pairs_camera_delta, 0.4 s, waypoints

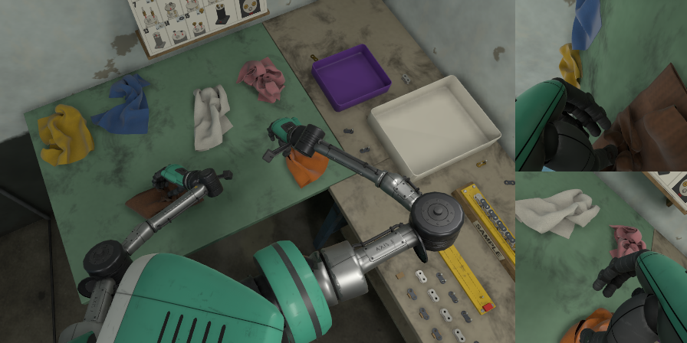R 66 -78 1171, 0 39 92, -44 -83 35, 46, tips 15 17 124, 24 77 125, 7 77 125, -10 41 66, -22 39 60. L -281 53 1256, -55 56 62, 54 80 -25, 18, tips 15 -30 124, 21 -63 125, 4 -63 125, -13 -64 122, -28 -66 109. Base. Camera 2042, 0 -39 -92

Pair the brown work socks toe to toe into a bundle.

R: position x=+0 y=+0 z=+0 thumb thumb_x=+0 thumb_y=+0 thumb_z=+0 index index_x=+0 index_y=+0 index_z=+0 little little_x=+0 little_y=+0 little_z=+0 | L: position x=+6 y=-6 z=-7 rotation rx=+2.0 ry=+3.3 rz=-1.4 grip=+15 thumb thumb_x=+0 thumb_y=+8 thumb_z=+0 index index_x=+0 index_y=-8 index_z=+1 middle middle_x=+0 middle_y=-8 middle_z=+0 ring ring_x=+0 ring_y=-8 ring_z=+0 little little_x=+0 little_y=-8 little_z=+0 | base forward=+0 left=+0 turn_left=+0.0
